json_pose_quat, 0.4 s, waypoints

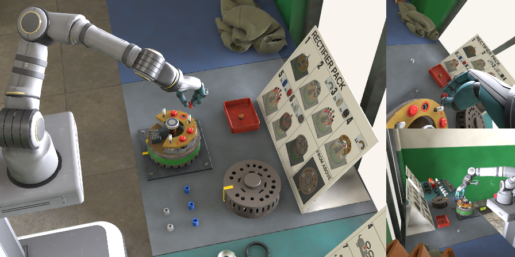R 505 26 156, 0 0 -100, 99 15 0, 8, tips 13 28 104, 20 49 105, 6 48 105. Base. Camera 315 -1001 1279, 12 64 -76, 98 -21 -2
{"arm": {"position": [0.505, 0.026, 0.156], "rotation": [0.002, 0.652, 0.758, 0.000], "gripper": 0.008, "thumb": [0.013, 0.028, 0.104], "index": [0.020, 0.049, 0.105], "middle": [0.006, 0.048, 0.105]}, "base": [0.000, 0.000, 0.000]}

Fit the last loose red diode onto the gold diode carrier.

{"arm": {"position": [0.485, 0.036, 0.142], "rotation": [-0.002, 0.641, 0.768, -0.003], "gripper": 0.000, "thumb": [0.013, 0.036, 0.101], "index": [0.019, 0.044, 0.103], "middle": [0.005, 0.044, 0.103]}}
